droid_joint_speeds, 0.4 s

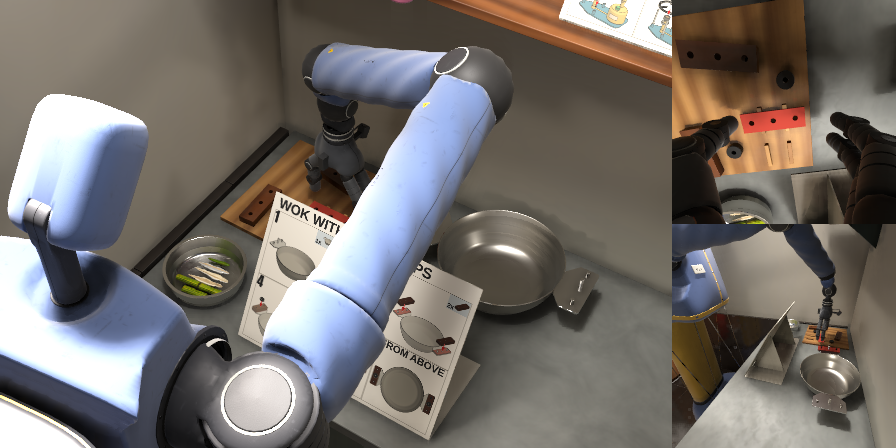R joints 102 7 -125 82 -58 17 -85, 841 47 77, 0 -1 -100, -33 -94 1, 121, tips 0 -73 177, 15 71 178, -15 71 178. Torso joints 715. Base. Camera -450 -597 1549, 61 31 -73, 44 -90 -1

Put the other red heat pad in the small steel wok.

[-0.01, -0.09, -0.07, -0.04, 0.08, 0.01, -0.34, 0.20, 0.000, 0.000, 0.000, 0.000, 0.000, 0.000, 0.000, 0.000, 0.000, 0.000, 0.000, 0.000, 0.000]
